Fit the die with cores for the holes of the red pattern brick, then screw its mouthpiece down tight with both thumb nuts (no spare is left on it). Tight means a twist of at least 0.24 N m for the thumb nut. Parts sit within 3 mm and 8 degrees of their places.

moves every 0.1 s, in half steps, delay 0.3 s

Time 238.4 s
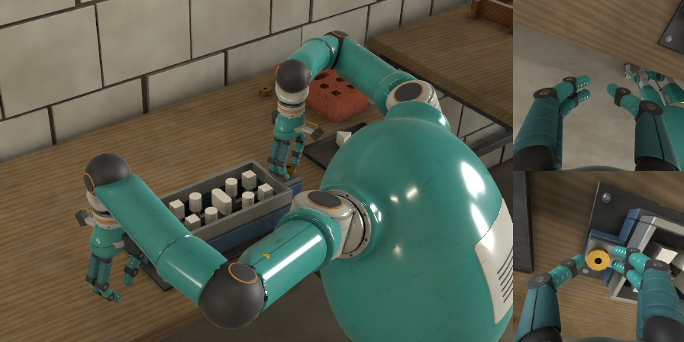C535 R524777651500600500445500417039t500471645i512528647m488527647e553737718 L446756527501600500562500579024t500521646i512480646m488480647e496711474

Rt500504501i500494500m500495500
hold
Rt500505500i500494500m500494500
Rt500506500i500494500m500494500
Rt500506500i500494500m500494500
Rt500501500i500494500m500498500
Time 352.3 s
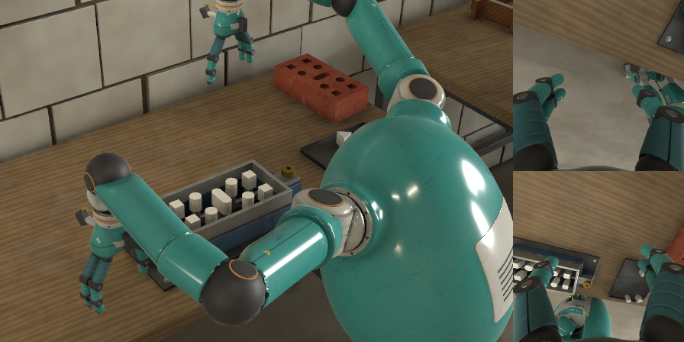C535 R489738696500600500556500583120t500431645i512568646m488568647e559701713 L446756527501600500562500579099t500559645i512443647m488443647e496709474

hold
hold
hold
hold
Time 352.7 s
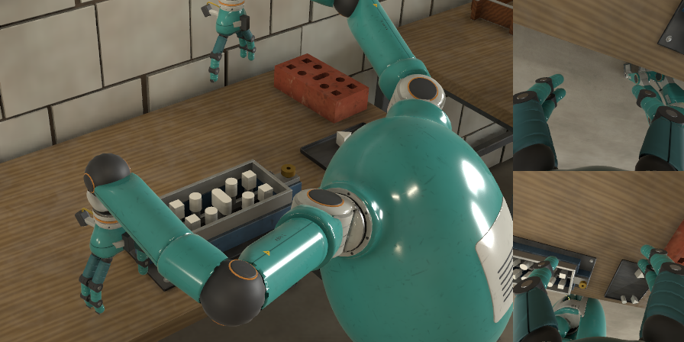C535 R489737697500600500555500584120t500431645i512568646m488568647e559701713 L446756527501600500562500579099t500559645i512443647m488443647e496709474

hold
hold
hold
hold
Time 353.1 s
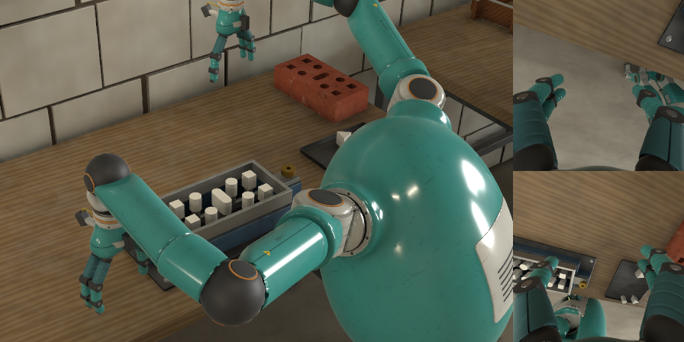C535 R489737697500600500555500584120t500431645i512568646m488568647e559701713 L446756527501600500562500579099t500559645i512443647m488443647e496709474

hold
hold
hold
hold
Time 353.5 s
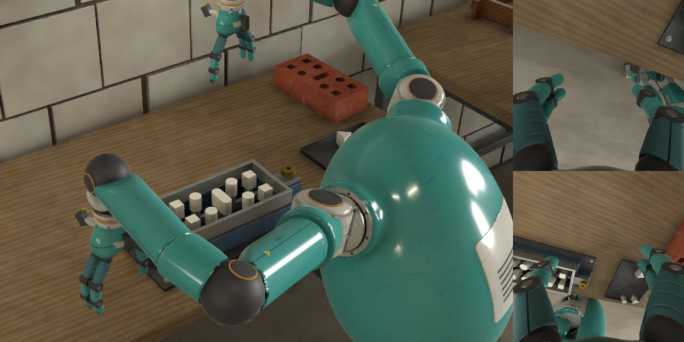C535 R489737697500600500555500584120t500431645i512568646m488568647e559701713 L446756527501600500562500579099t500559645i512443647m488443647e496709474

done
